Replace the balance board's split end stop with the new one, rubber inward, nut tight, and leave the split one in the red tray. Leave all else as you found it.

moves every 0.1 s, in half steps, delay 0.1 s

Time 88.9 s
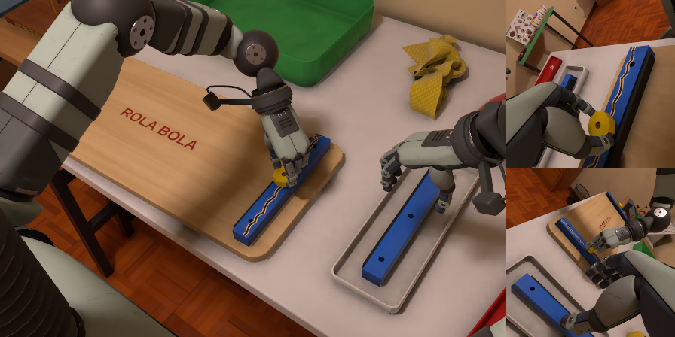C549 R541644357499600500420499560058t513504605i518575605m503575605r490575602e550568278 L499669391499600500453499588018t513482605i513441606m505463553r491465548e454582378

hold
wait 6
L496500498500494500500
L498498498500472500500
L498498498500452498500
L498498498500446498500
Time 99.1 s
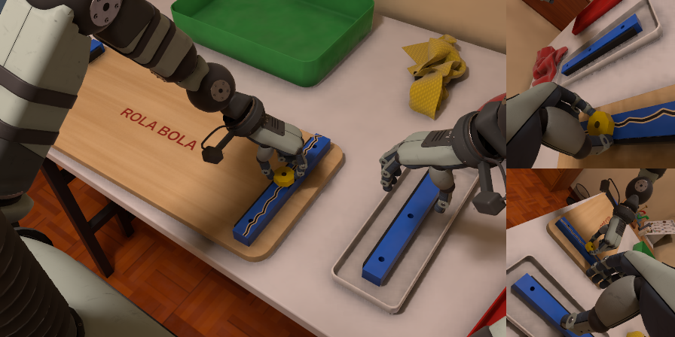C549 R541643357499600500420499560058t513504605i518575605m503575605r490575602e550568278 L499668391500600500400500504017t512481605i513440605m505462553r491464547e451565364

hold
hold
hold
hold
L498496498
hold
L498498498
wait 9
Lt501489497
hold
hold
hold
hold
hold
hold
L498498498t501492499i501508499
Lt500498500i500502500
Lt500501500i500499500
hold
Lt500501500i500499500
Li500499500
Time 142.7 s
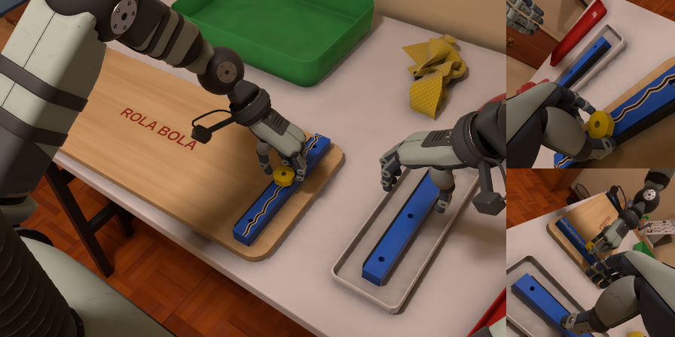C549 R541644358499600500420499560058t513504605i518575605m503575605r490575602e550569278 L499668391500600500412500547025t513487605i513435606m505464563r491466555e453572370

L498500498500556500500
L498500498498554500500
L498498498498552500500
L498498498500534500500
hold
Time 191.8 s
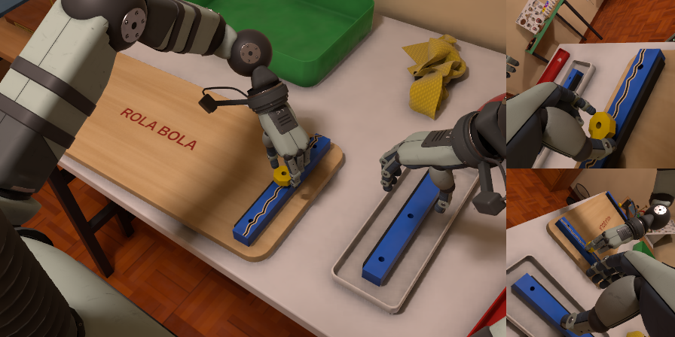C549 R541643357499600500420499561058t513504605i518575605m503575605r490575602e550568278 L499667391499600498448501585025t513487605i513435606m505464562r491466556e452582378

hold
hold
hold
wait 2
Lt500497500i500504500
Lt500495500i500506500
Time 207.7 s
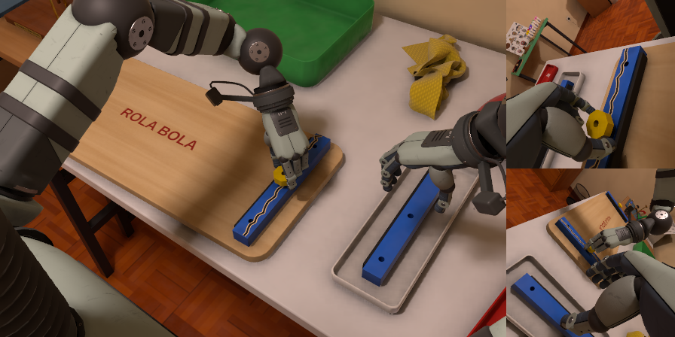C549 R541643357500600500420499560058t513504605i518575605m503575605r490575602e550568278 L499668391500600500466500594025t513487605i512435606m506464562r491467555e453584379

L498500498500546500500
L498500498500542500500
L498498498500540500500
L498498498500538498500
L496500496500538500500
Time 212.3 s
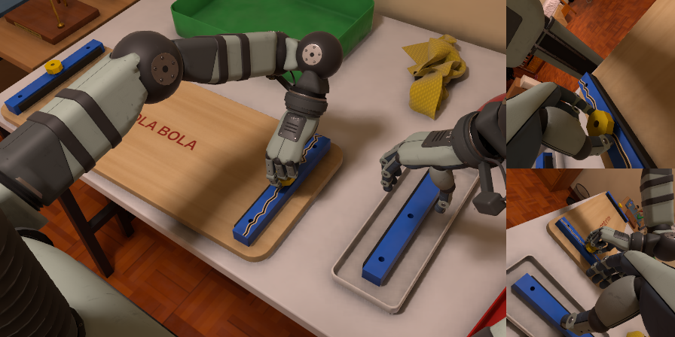C549 R541644357499600500420499560058t513504605i518575605m503575605r490575602e550568278 L499669391500600499551501586017t513481604i513440605m506463553r491465547e457605384

L496498498500470500500
L496498498500470500500
L498498498500470500500
L498498498500470500500
L498498498500470498500
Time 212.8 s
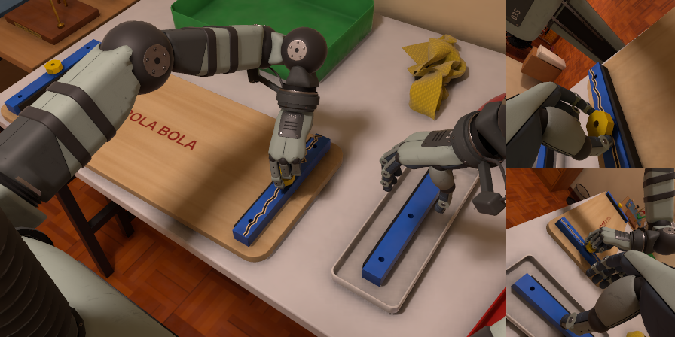C549 R541644357499600500420499560058t513504605i518575605m503575605r490575602e550568278 L499669391500600499526501597018t512482604i513440605m506463553r491465547e454602385

L498498498500470498500
L498498498500470500500
L496498496500470500500
L496498496500470500500
L498498496500470500500
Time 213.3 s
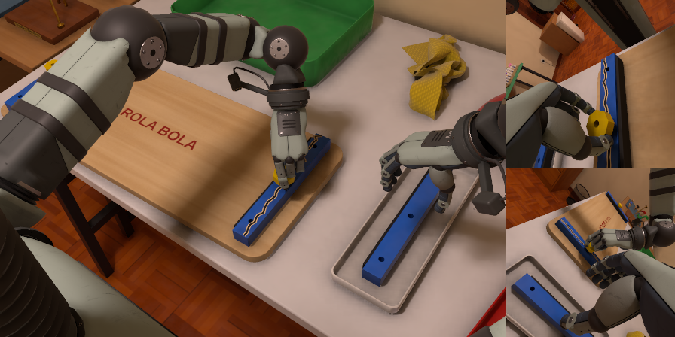C549 R541643357499600500420499560058t513504605i518575605m503575605r490575602e550568278 L499669391500600499497501600018t512482604i513440605m506463553r491465547e454595384

L498498498500470500500
L496498498500470500500
L496498498500470500500
L498498498500470500500
L498498498500470500500
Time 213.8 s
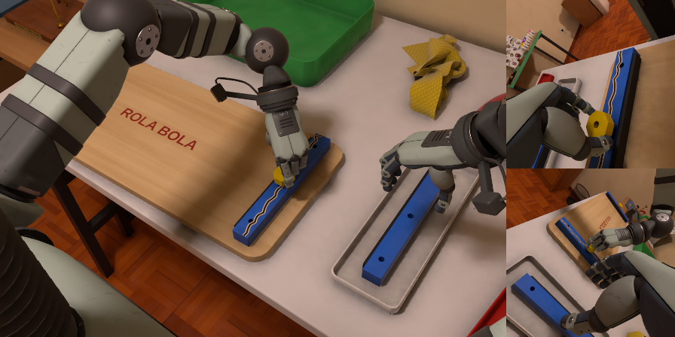C549 R541644357499600500420499560058t513504605i518575605m503575605r490575602e550568278 L499669391500600499468501595018t512482604i513441605m506463553r491465547e454587380

L498498498500478500500t503489498r500499499
hold
hold
L496498498502496500500
L496498496502474500500
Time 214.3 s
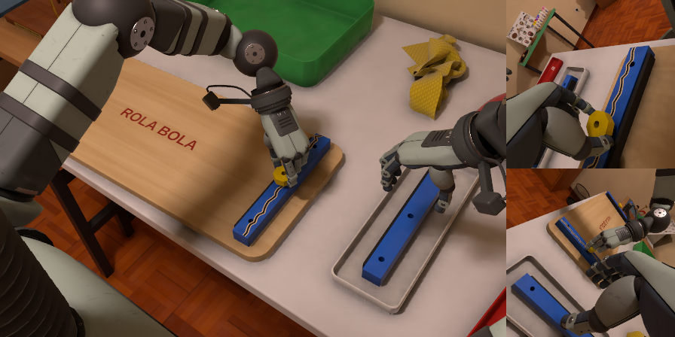C549 R541644357499600500420499560058t513504605i518575605m503575605r490575602e550568278 L499668391500600499454501589018t512482604i513441605m506463553r491464546e453583378

L498498496500454500500
L498498498500444500500
L498498498500442500500
L498498498500440498500
L498498498500438498500
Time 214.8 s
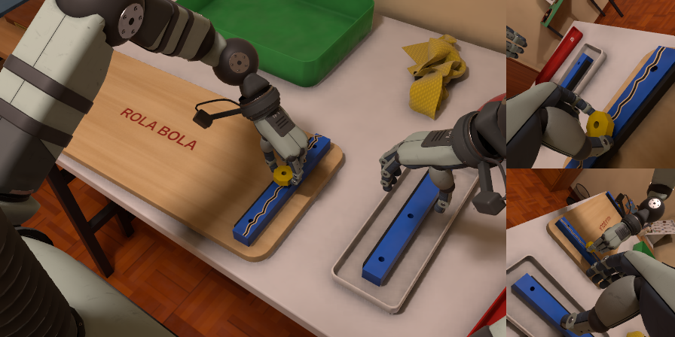C549 R541643357499600500420499560058t513504605i518575605m503575605r490575602e550568278 L499668391500600500422500563018t512482604i513441605m506463553r491464546e453575373

L498498498500436500500t504488498
L498498498500434500500
L498498498500432500500
L498498498500434500500
L498498498500456500500
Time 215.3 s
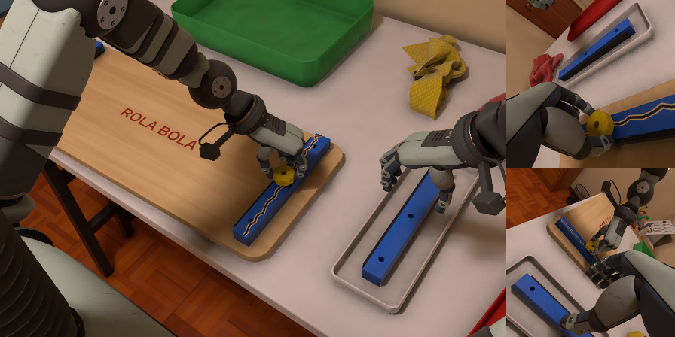C549 R541644357499600500420499560058t513504605i518575605m503575605r490575602e550568278 L499668391500600500400500507018t513482604i513441605m506463553r491464546e452566363

L498498498500482500500
hold
hold
L498498498
hold
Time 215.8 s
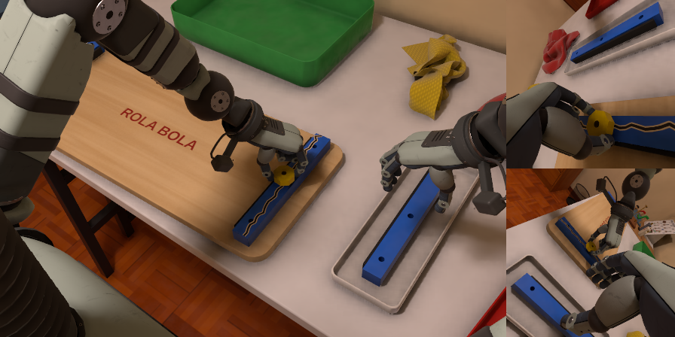C549 R541644357499600500420499560058t513504605i518575605m503575605r490575602e550569278 L499668391500600500401500487018t513482604i513441605m506463553r491464546e454564359

hold
L498496498
hold
L498496498
L498494498
hold
L498498498
hold
L498498498
hold
hold
hold
hold
hold
Lt501489498
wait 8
Lt500494499i500506499
Lt499500500i500501500
Lt500501500i500499500
hold
Lt501501500i501499500
Li500499500
Lt500503500i500497500
Lt500503500
Lm500500502r500501502
Lt500501500m500500505r500502505
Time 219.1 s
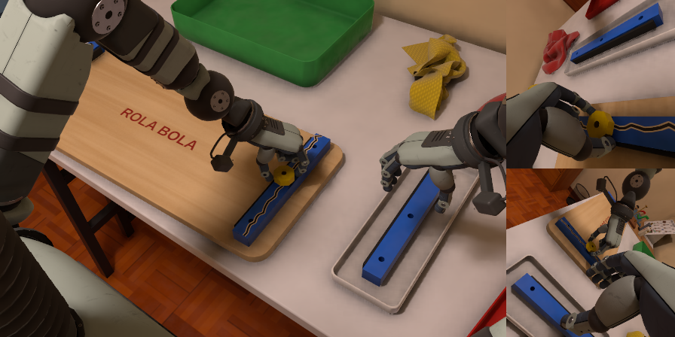C549 R541643357499600500420499560058t513504605i518575605m503575605r490575602e550569278 L499668391500600500401500486023t513486605i513437605m506463553r491464546e454564359

Lr500502506
Lm500500505r500502505
Lm499500505r500500504
Lr500500503
hold
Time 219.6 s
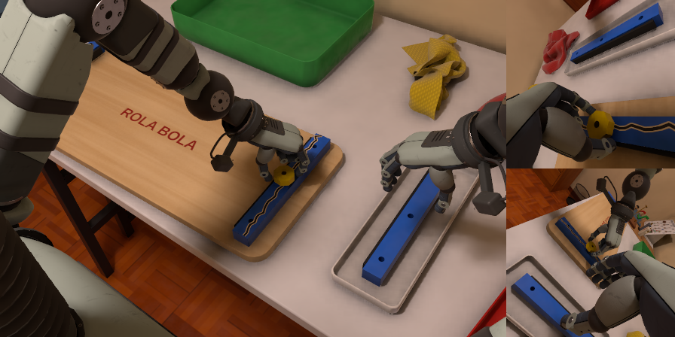C549 R541644357499600500420499560058t513504605i518575605m503575605r490575602e550569278 L499668391500600500401500486025t513487605i513436605m506463559r491466553e454564359

hold
Lm500501501r500500501
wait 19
Le488500512
Le466494530
Le450494544
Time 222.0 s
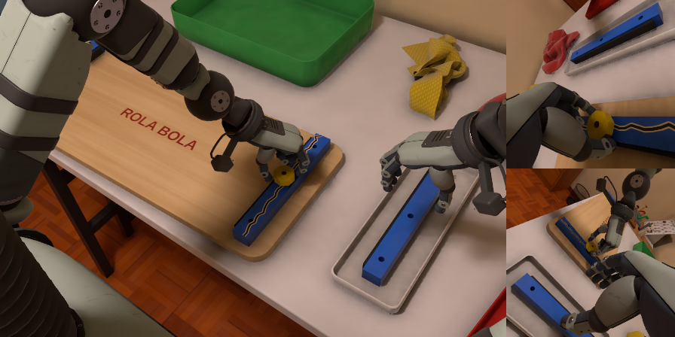C549 R541644357499600500420499560058t513504605i518575605m503575605r490575602e550569278 L499668391500600500401500487024t513487605i513436605m505464562r491466556e452563360

Le446498548
Le446504546
Le446510546
Le448516546
Le450522546
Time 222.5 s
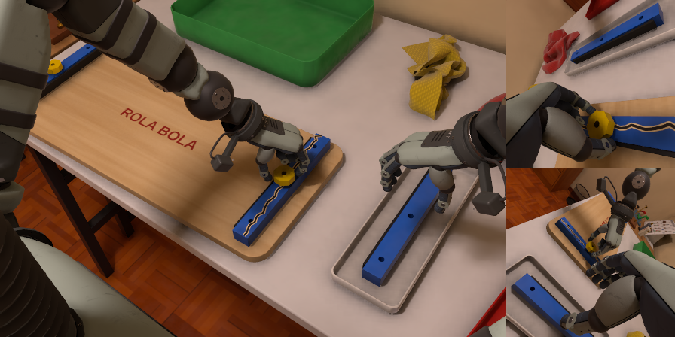C549 R541644357499600500420499560058t513504605i518575605m503575605r490575602e550569278 L499668391500600500401500486024t513487605i513436605m505464562r491466556e438563372

Le466518534
hold
hold
hold
hold
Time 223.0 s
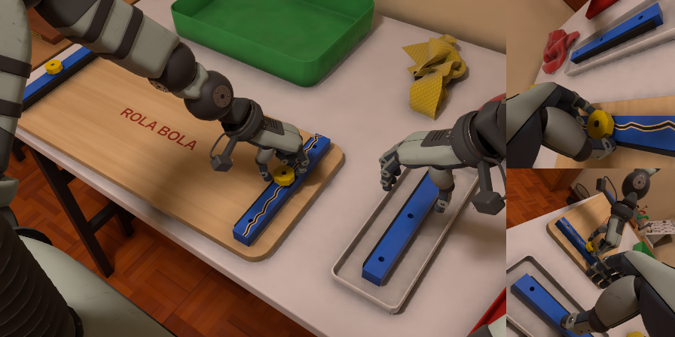C549 R541643357500600500420499561058t513504605i518575605m503575605r490575602e550568279 L499668391500600500401500487024t513487605i513436605m505464562r491466556e430566378

L498498500500502500500
L498498498500520500500
L498500498500544500500
L498500500500558500500
L498500500500560500500
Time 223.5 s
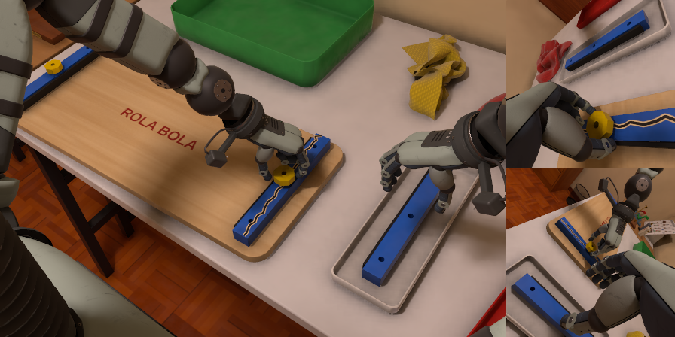C549 R541643357499600500420499560058t513504605i518575605m503575605r490575602e550568279 L499668391500600500400500503024t513487605i513436605m505464562r491466556e429567380

L498498498500558498500
L498498498500556500500
L498498498500556500500
L500500496500556500500
L500500498500556500500
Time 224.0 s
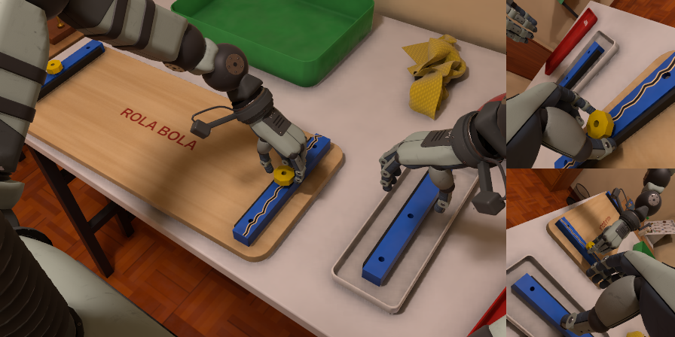C549 R541643357500600500420499560058t513504605i518575605m503575605r490575602e550568278 L499668391500600500417500556024t513487605i513436605m505464562r491466556e433573383

L498498498500546500500
L498498498500522500500
hold
hold
hold
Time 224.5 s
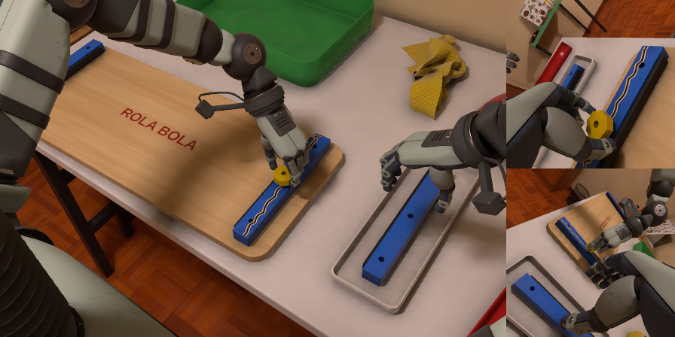C549 R541644357499600500420499560058t513504605i518575605m503575605r490575602e550568278 L499668391501600500439500579024t513487605i513436605m505464562r491466556e437577384

hold
L498500498
hold
L498498498
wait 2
Lt500496500i500503500
Lt500495500i500505500
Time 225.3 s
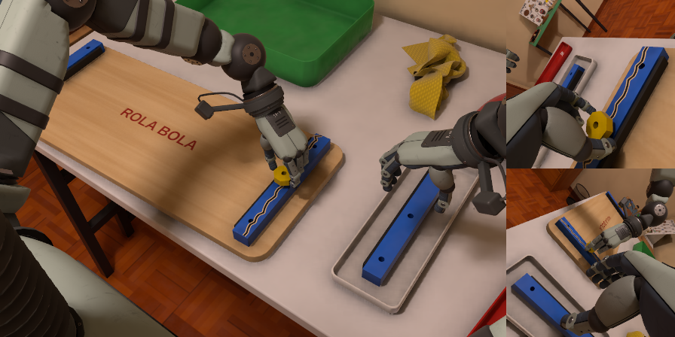C549 R541643357499600500420499560058t513504605i518575605m503575605r490575602e550568278 L499668391501600500439500579024t513487605i513436605m505464562r491466556e437577384

Lt500495500
Lt500495500i500505500
Lt500499500i500502500
Lt500495499i500506499m500500499r500500499
Lt501491498i501510498m500500497r500500497
Lt501488497i501512497
Lm500500497
Lt500488497i501512497m500500497r500500498
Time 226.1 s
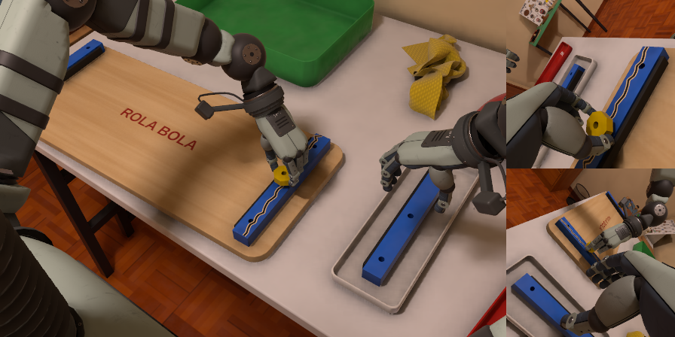C549 R541644357499600500420499560058t513504605i518575605m503575605r490575602e550568278 L499668391500600500439500579017t513481604i513440605m505464560r491466553e437577384

Lr500500498
Lm500500497r500500498
hold
Lm500500497r500500498
hold
hold
Lm500499499r500499498
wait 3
Lm500499499r500499499
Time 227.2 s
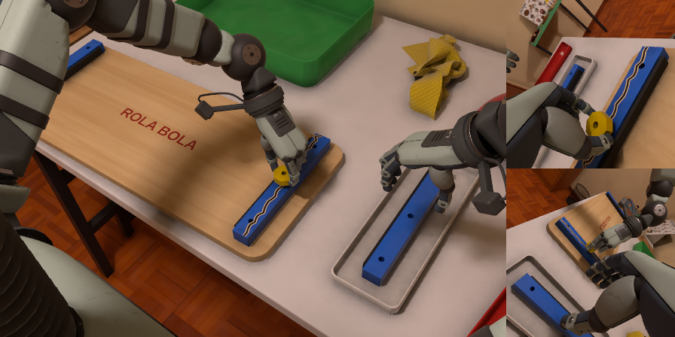C549 R541643357499600500420499560058t513504605i518575605m503575605r490575602e550568278 L499668391501600500439500579017t513481604i512440605m505462553r491465547e437577384

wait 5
L498498500500490500500
L498498498500466500500
L498498498500450500500
L498498500500444500500
L500498500500442500500
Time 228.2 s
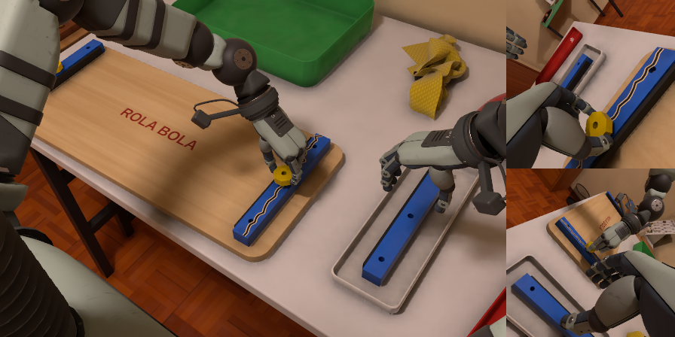C549 R541643357499600500420499560058t513504605i518575605m503575605r490575602e550568278 L499668391500600500423500563018t512481604i513440605m505462552r491464547e434574384

L500498500500444500500
L498498500500444500500
L498498500500442500500t503488498
L500498498502440500500
L498498498502444500500
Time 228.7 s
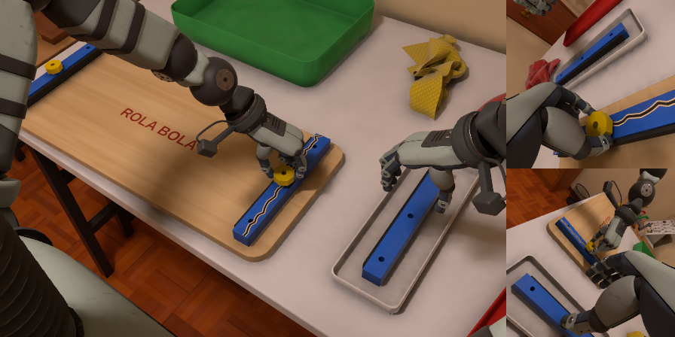C549 R541643357499600500420499560058t513504605i518575605m503575605r490575602e550568279 L499668391500600499401500513018t512481604i513440605m505462552r491464547e430568381

L498498498500466500500
hold
hold
hold
hold
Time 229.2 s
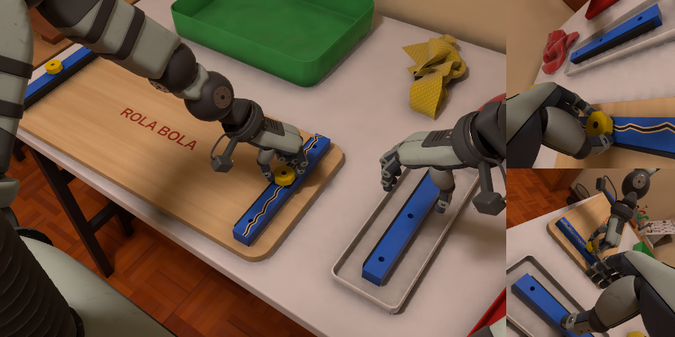C549 R541644357499600500420499560058t513504605i518575605m503575605r490575602e550568279 L499668391500600500401500487018t513481604i513440605m505462552r491464547e431565378

hold
L498496498
hold
L498496498
L498498498
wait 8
Lt501488497
hold
hold
hold
hold
hold
hold
hold
Lt501494499i501506499
Lt500499500i500501500
Lt500501500i500499500
hold
Lt500501500i500499500
Lt500501500
Lt500503500i500497500
hold
Li500498500m500500501r500501501
Lm500501505r500501504
Lr500501505
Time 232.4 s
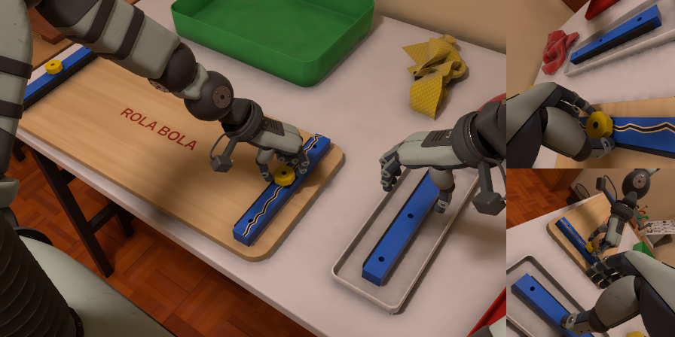C549 R541643357499600500420499560058t513504605i518575605m503575605r490575602e550568279 L499668391500600500401500487024t512485604i512435605m505462553r491464547e431565377

Lm500500505r500500505
Lm500500505r500501505
hold
Lm500501504
Lr500500501
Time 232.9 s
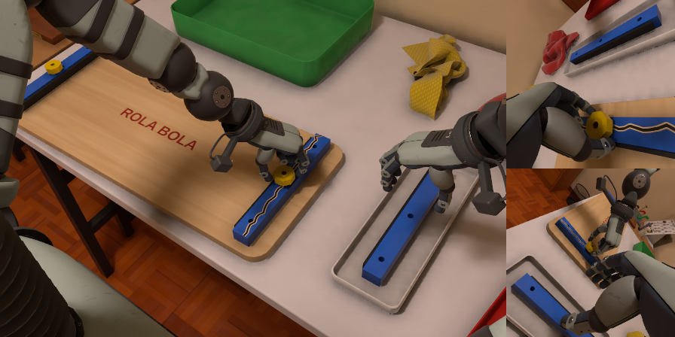C549 R541644357499600500420499560058t513504605i518575605m503575605r490575602e550568279 L499668391500600500401500487024t512486604i512435605m505463560r491466554e431565377

hold
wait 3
L498500498500514500500
L498500500500538500500
L498500500500556500500
L500498500500560500500
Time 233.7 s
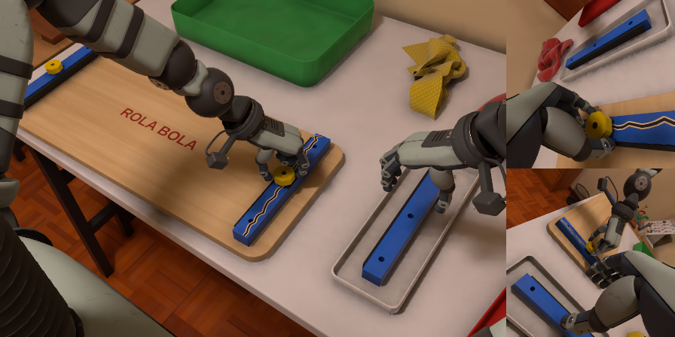C549 R541643357499600500420499560058t513504605i518575605m503575605r490575602e550568279 L499668391500600500400500500024t512486604i513435605m505464563r491466555e430566379

L498498500500558500500
L500498500500556500500
L500500498500556500500
L498500498500558500500
L498498498500558500500
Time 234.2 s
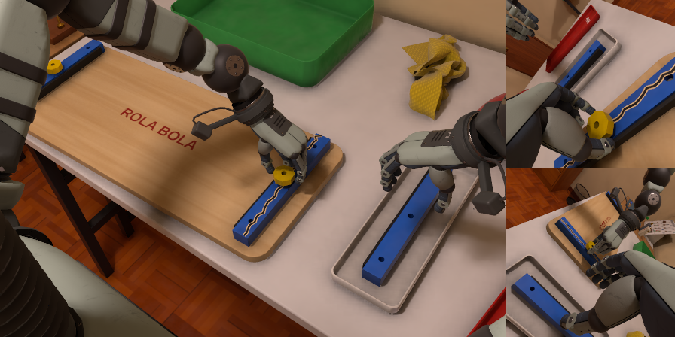C549 R541643357500600500420499560058t513504605i518575605m503575605r490575602e550568278 L499668391500600500416500554024t512486604i513435605m505464563r491466555e433572383

L498498498500558500500
L498500498500558500500
L498500500500558500500
L498498500500560500500
L500498498500560500500
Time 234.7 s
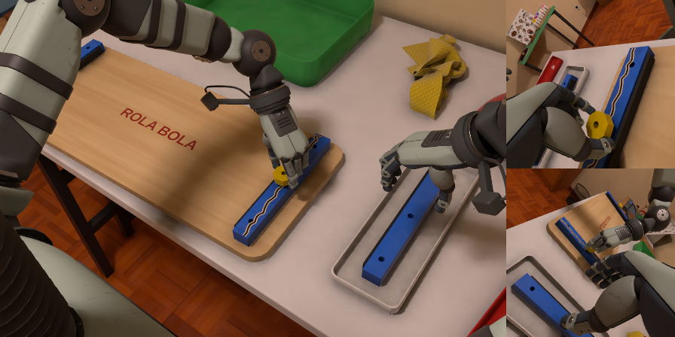C549 R541643357500600500420499560058t513504605i518575605m503575605r490575602e550568278 L499668391500600500458500591024t512486604i513435605m505464563r491466555e442580384

L500500496500560500500
L498500496500560500500
L498498498500558500500
L498498498500558500500
L498500498500552500500
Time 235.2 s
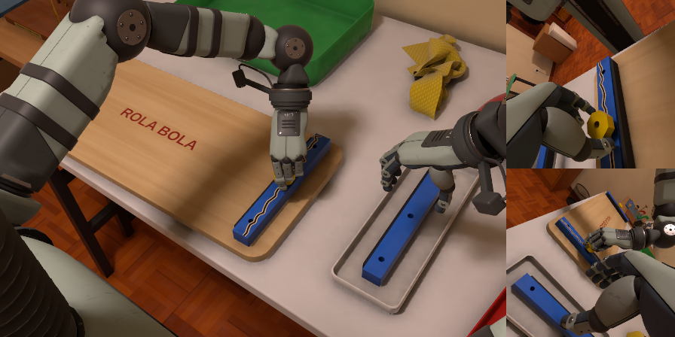C549 R541644357499600500420499560058t513504605i518575605m503575605r490575602e550568278 L499668391501600500514500599024t512486604i513435605m505464563r491466555e452588383

L498500498500530500500
hold
hold
L496500500
hold
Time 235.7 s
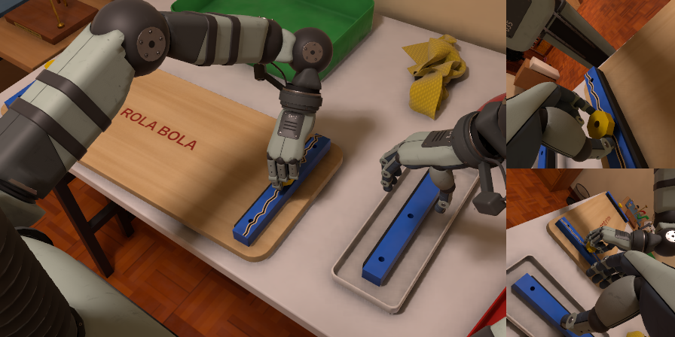C549 R541643357499600500420499560058t513504605i518575605m503575605r490575602e550568278 L499668391501600500539500592024t512486604i513435605m505464563r491466555e456592381

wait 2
Lt501497500i500503500
Lt501495500i500505500
Li500505500
Lt500495500i500505500
Lt500498500i500503500
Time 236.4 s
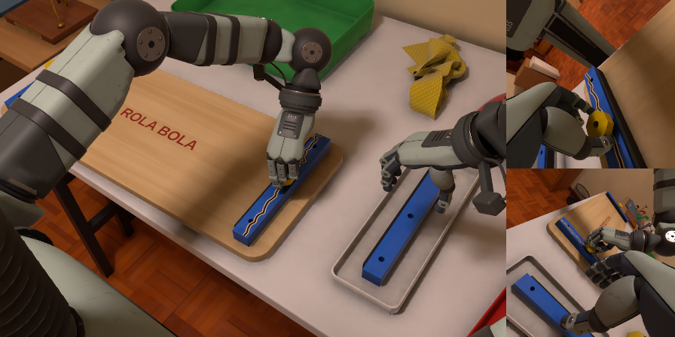C549 R541644357499600500420499560058t513504605i518575605m503575605r490575602e550568278 L499668391501600500538500592019t513482605i513438606m505464563r491466555e456592381

Lt501494499i501507499m500500499r500500499
Lt501490498i501511498m500500497r500500497
Lt501489497i501512497
Lt501487497i501513497m500500497
Lm500500497r500500498
Lr500500498
Lm500500497r500500498
hold
Lm500500497r500499498
hold
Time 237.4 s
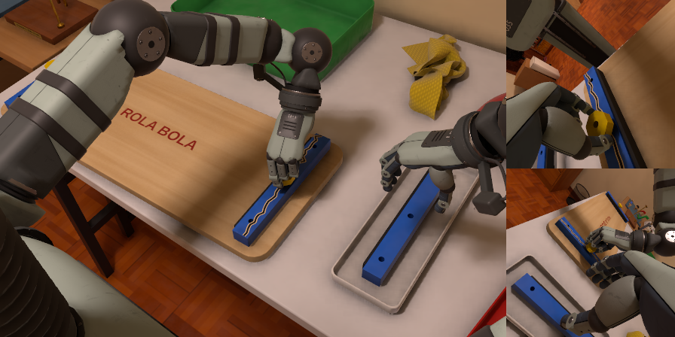C549 R541643357499600500420499560058t513504605i518575605m503575605r490575602e550568278 L499668391501600500538500592017t512481604i512440605m505464556r491466550e456592381

hold
Lm500499498r500499498
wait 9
L498498498500490500500
L498498498500462500500
L496498498500438500500
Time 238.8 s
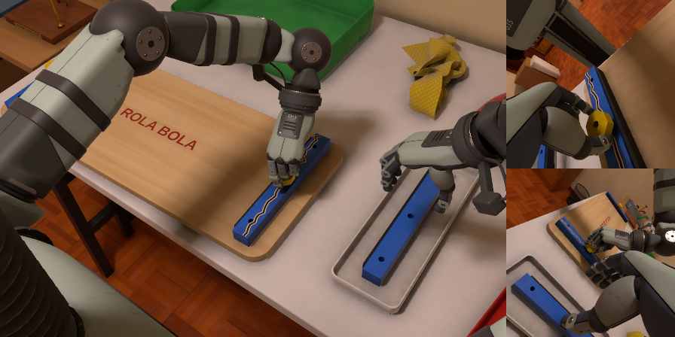C549 R541644357499600500420499560058t513504605i518575605m503575605r490575602e550568278 L499668391500600500536500593017t512481604i512440605m505463553r491464547e455592381

L496498498500430500500
L498498498500432500500
L498498498500436500500
L498498500500436500500
L498498500500438500500
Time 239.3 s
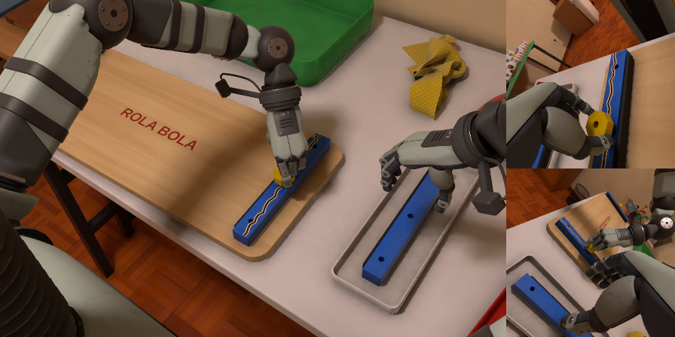C549 R541643357499600500420499560058t513504605i518575605m503575605r490575602e550568278 L499668391500600500475500597017t513481604i512440605m505463553r491464547e445583384

L498498498500440500500
L498498498500442498500
L498498498500442498500
L498498498500442500500
L498498498500444500500
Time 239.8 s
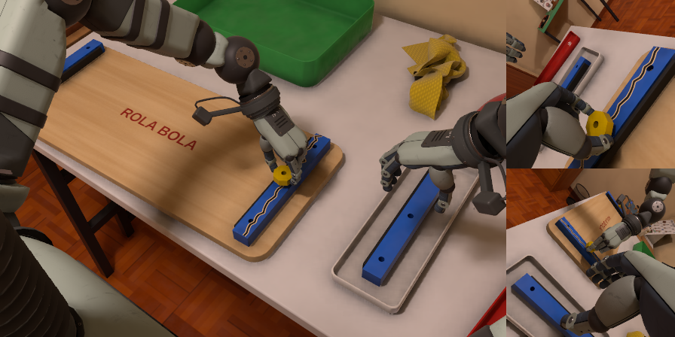C549 R541643357499600500420499560058t513504605i518575605m503575605r490575602e550568278 L499668391500600500425500566017t513481604i512440605m505463553r491464547e436574383

L498498500500444500500
L498498500500444500500
L498498498500442500500
L498498498502438500500
L498498498502440500500
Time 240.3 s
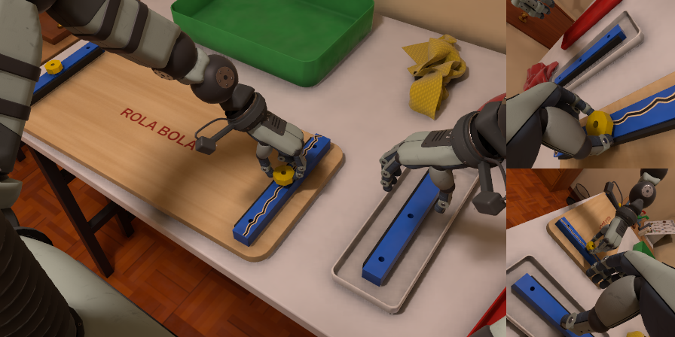C549 R541643357499600500420499560058t513504605i518575605m503575605r490575602e550568278 L499668391500600499401500517017t513481604i512440605m505463553r491464547e431568380

L498498498500460500500
hold
L498498498500498500500
hold
hold
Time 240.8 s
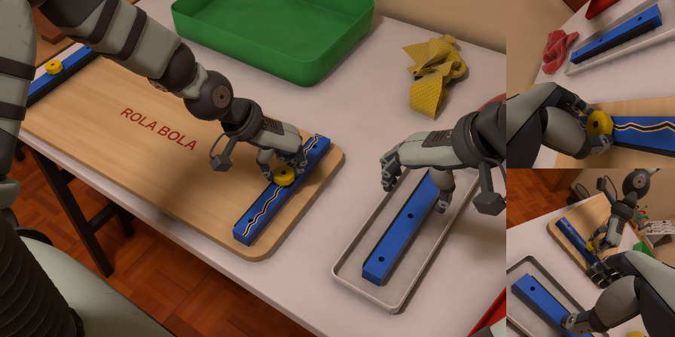C549 R541644357499600500420499560058t513504605i518575605m503575605r490575602e550568279 L499668391500600500401500487017t513481604i512440605m505463553r491464547e433564376

hold
Lt500488497i502513497m500499500
hold
L498496500
hold
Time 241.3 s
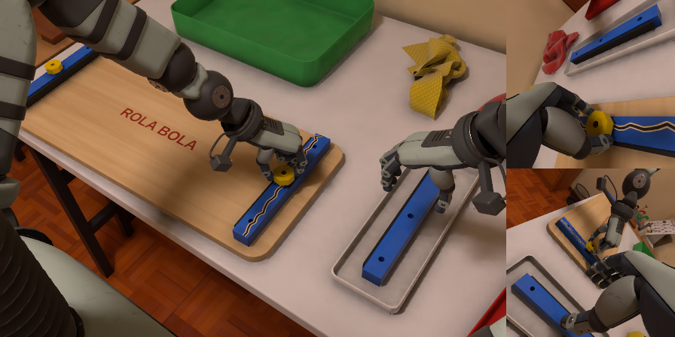C549 R541644357499600500420499560058t513504605i518575605m503575605r490575602e550568278 L499668391500600500401500487017t512481604i512440605m505462553r491464547e433564376

L498496500
L498496498
L498496498
L498496498
hold
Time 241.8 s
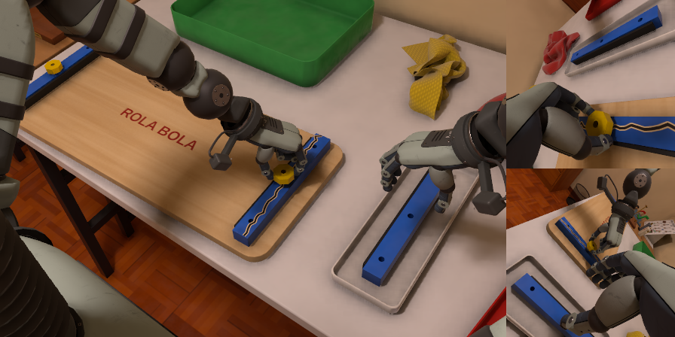C549 R541643357499600500420499560058t513504605i518575605m503575605r490575602e550568278 L499667391500600500401500487017t512481604i512440605m505462553r491464547e432564376

L498496498
hold
hold
hold
hold
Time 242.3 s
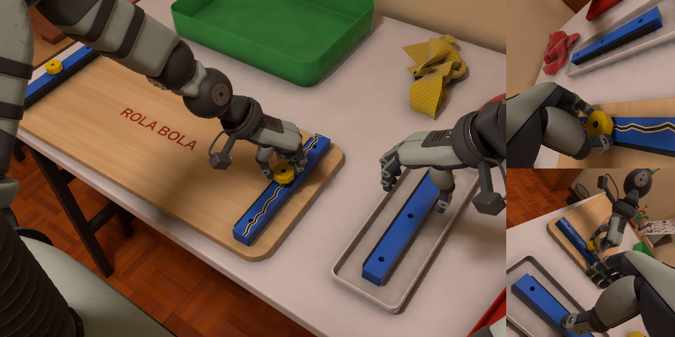C549 R541644357499600500420499560058t513504605i518575605m503575605r490575602e550568278 L499667391500600500401500487017t512481604i512440605m505462553r491464547e432563375

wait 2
L498494500t500487497i502515496
L498490500t501486497
L498486498i503516496
L498486498t501485497i502515496
L498484498
L498480500
